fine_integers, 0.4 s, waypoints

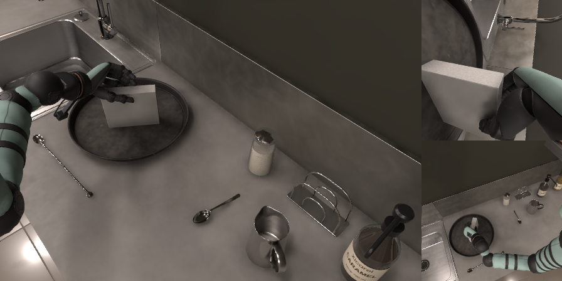R 407 261 114, 70 -44 -56, 53 85 0, 26, tips 16 24 124, 22 65 126, 5 65 125, -12 61 122, -31 60 109. Camera 73 -433 733, 46 50 -74, 75 -67 2
40692,26072,11380,6018,20983,-3220,2578,1575,2411,12406,2205,6488,12554,500,6489,12493,-1197,6052,12158,-3072,5975,10939

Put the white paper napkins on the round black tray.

40519,26188,11372,6004,20991,-3216,2643,1575,2282,12413,2206,6604,12560,500,6600,12497,-1197,6149,12158,-3112,6015,10941
